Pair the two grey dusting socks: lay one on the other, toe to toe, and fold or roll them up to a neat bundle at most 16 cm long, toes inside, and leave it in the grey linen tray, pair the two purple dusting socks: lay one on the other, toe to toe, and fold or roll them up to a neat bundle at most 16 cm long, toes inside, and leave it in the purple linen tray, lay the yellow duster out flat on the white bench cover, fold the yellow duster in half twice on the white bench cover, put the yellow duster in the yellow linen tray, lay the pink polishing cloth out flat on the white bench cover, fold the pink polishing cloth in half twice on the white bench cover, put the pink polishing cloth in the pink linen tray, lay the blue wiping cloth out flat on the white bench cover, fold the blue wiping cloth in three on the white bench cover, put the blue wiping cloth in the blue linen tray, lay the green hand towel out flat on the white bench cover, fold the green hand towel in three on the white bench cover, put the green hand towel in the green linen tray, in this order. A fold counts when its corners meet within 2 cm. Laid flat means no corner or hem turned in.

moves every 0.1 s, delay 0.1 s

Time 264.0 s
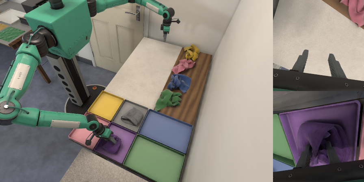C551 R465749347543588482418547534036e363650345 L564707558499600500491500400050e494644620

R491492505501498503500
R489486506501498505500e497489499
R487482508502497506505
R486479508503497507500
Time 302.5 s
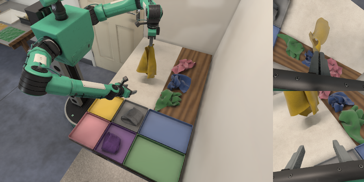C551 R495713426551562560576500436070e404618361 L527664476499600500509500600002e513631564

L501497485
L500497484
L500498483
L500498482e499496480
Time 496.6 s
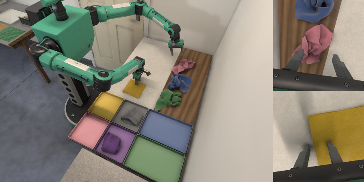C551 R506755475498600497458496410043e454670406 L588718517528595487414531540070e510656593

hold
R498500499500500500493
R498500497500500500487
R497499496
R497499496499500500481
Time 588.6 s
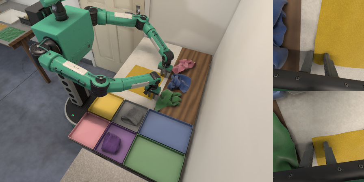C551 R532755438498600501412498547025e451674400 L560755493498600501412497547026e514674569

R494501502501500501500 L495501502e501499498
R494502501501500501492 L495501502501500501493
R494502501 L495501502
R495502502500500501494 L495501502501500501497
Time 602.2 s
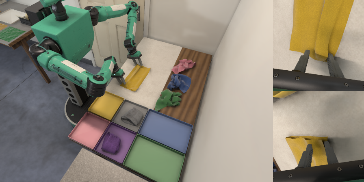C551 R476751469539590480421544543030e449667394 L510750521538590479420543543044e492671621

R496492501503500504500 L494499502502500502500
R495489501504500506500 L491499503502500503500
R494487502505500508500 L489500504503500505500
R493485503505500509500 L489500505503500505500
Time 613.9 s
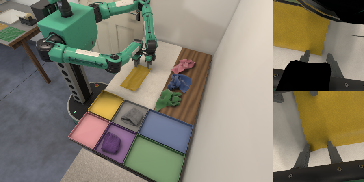C551 R505751523498600495454494411042e466674445 L531745514500600500546500589042e517648596

R509494503502500499500
R507497502
R504498501
hold
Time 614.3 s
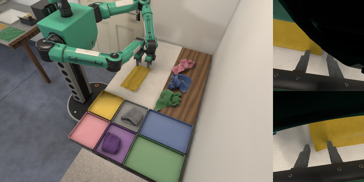C551 R509749525498600497454496411042e466673447 L531745514500600500546500589042e517648596

hold
hold
R498503501 L499504500499500500500
R498507502 L499510500499500501500
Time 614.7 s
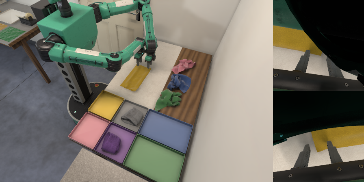C551 R510748525498600497454497411042e466673447 L531745514500600500546500589042e517648596

R498510502 L499516501498500501500
R499511502499500500500 L499518501497500501500
R499510501 L499516501498500501500
R499508501 L499513500
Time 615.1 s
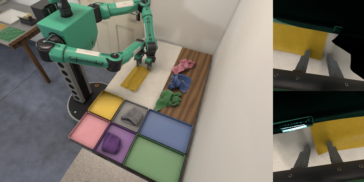C551 R509753526498600496454496411042e466675449 L531752514498600497546504589042e517652596

R499504499 L499507499
hold
R499500499
hold
R499500499500500500494 L499501500499500500494
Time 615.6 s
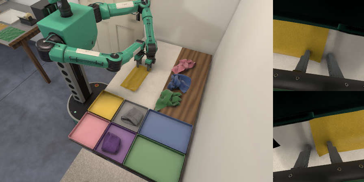C551 R509755526498600496454496411042e465676450 L532755514498600497546504589042e517654596

R499500498 L498501499
R498500497500500500495 L498501497499500501491
R498500496 L497501496
R498500496499500501495 L497501495499500501495
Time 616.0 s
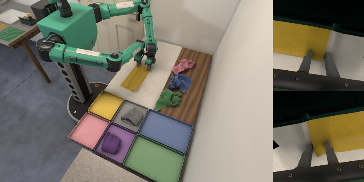C551 R509755526498600496454496411031e465676450 L532755514498600496545504589031e517654596

R497500496 L496501495
R497500497499500500494 L497500496498500500494
R497500496499500500500 L496500495
R498500496499500501494 L497501496499500501494
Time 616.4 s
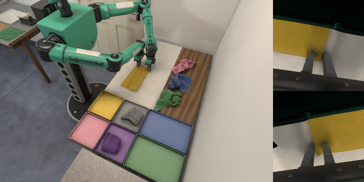C551 R509755525497600495454494411021e465676449 L531755513498600495545506589021e517654596

R498500497499500501500 L497500496498500501500
R497500497498500501495 L497500496498500501493
R497499497 L497500497
R497500496499500500496 L497500497499500501493
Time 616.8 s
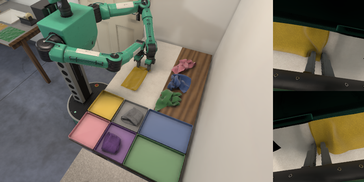C551 R508754524496600492455491411011e466676449 L531755512496600493545508589014e517655596

R497500496 L497500496
R497500496 L497500496e501499496
hold
R498500499
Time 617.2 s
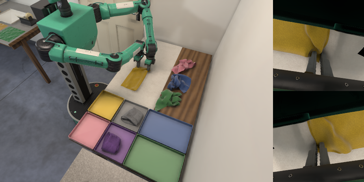C551 R508754523496600492454491411006e465675448 L530754511496600492545509589010e517654595

hold
R498500500500500500495 L499502499500501500495
hold
L499502500500500499500
L499503500
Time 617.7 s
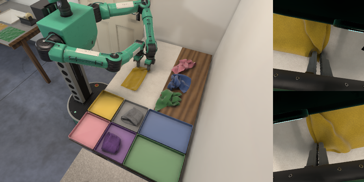C551 R507754522496600492454491411003e465675448 L530754511495600492546509589009e517654595

hold
hold
R499500500 L499502499
R499499500 L499501499
R499499500 L499500499
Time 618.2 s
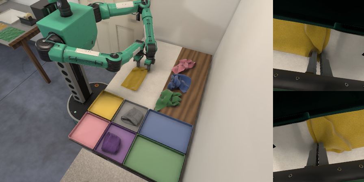C551 R507754522496600492454491411002e466675448 L530754511496600492545509589009e517654595

R499498500 L499499499
R499496500 L499498500
R498494500 L499495501
R498492499 L499492499
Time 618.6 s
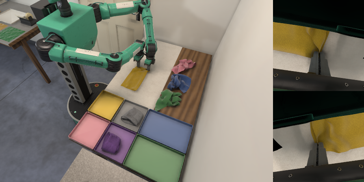C551 R508753522496600492454491411002e466675448 L530753510496600492545509589002e517654595

R497489498 L498488497
R497487496503500499500 L497486495503500499500
R496486495505500498500 L497486495505500498500
R496486494504500498500 L496486493504500498500
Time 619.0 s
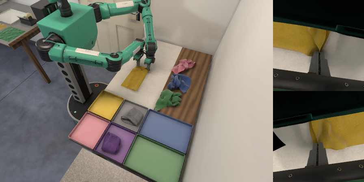C551 R507750522497600493455493411002e466672446 L529750510496600493545508589002e517652595

R496488494 L496487494
R497492497 L497491497
hold
hold
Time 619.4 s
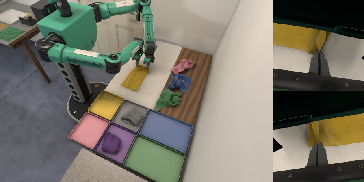C551 R506745520499600497455497411002e466670440 L528745508498600497545504589002e518649592

hold
R499501500 L499502500
R500503502 L499504501
R500505504 L500507503e500502499
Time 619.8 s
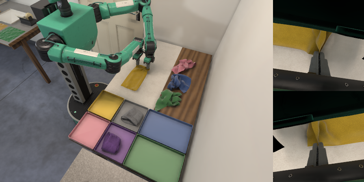C551 R506745520499600497454496411002e466670440 L528745508498600497545504589002e518649592

R500506504 L501508503
R500506504 L501508503
R500506504 L501508503
R499506504 L501508503
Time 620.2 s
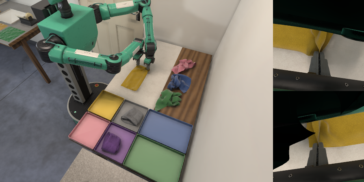C551 R507748522499600497455496411002e466673443 L529749509498600497545504589002e518651593

R500504503500500500514 L501506502
R500502503500500500510 L500503501
R500500503500500500518
R500499502
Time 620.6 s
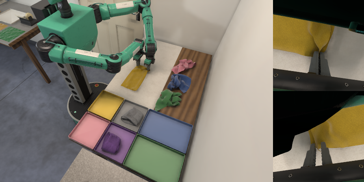C551 R507750523498600496455496411012e466674445 L529751510498600497545504589002e518652593

R500498502501500500521
R500498502
R501498502500500500512
R501498502
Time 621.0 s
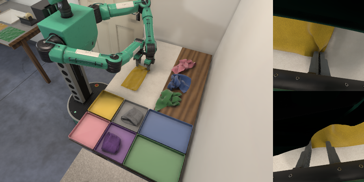C551 R508750524498600497455497411046e466674446 L529752510498600497545504589002e518652593

R501498502
hold
R499499501
hold
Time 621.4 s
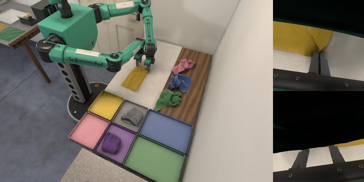C551 R509749525498600497455496411048e466674447 L529752510498600497545504589002e518652593

hold
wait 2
R499504497500503500500
R500509495500505500500
R501512495500505499500
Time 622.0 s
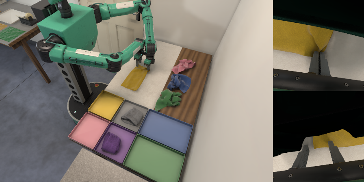C551 R509751524498600497451496413048e466675447 L529752510498600497545504589002e518652593

R500511497500504499500
R499507499
hold
hold
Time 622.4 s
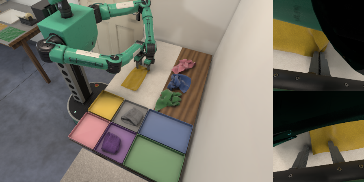C551 R509755524499600497448496414048e465677447 L529752510498600497545504589002e518652593

R499500499500500500496
R498500498500500500491
R498500497
R497500497500500500494
R497500496
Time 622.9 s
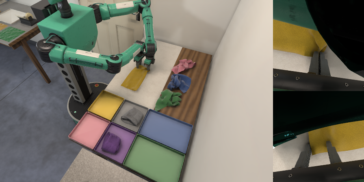C551 R509755523498600497448496414039e465677446 L529752510498600497545504589002e518652593

R497500497500500501495
R497500497
R497500497499500500500
hold
